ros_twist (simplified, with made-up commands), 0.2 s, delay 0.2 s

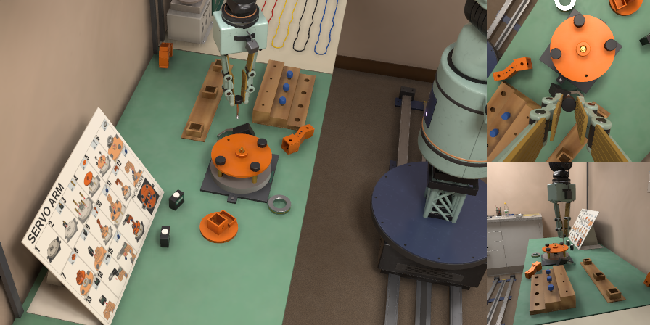R 688 391 185, -1 -1 -100, 88 47 -1, 24. Base. Camera 426 1780 1339, 12 -70 -71, -98 -20 4

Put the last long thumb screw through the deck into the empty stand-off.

twist: {linear: {x: 0.014, y: 0.093, z: -0.012}, angular: {x: 0.00, y: -0.01, z: 0.63}}
gripper: {position: 0.014}
cmd_vel: {linear: {x: 0.000, y: 0.000}, angular: {z: 0.00}}
